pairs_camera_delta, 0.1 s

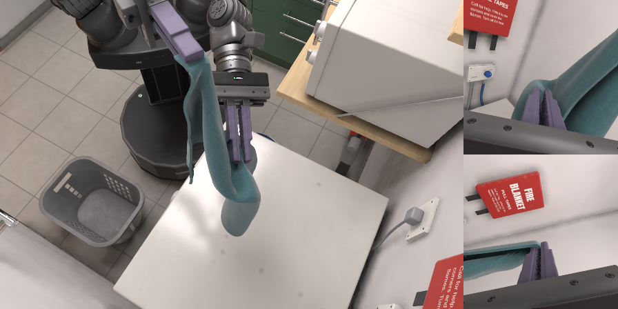R -48 -117 412, 51 74 -44, -2 -50 -87, 4. L 15 2 583, 7 97 -22, -97 2 -23, 7. Camera 1810, 1 -44 -90

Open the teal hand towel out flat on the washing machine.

R: position x=-1 y=-3 z=-4 rotation rx=-0.5 ry=+0.7 rz=-0.4 grip=-4 | L: position x=+0 y=+0 z=+0 rotation rx=+0.1 ry=+0.0 rz=+0.0 grip=-1
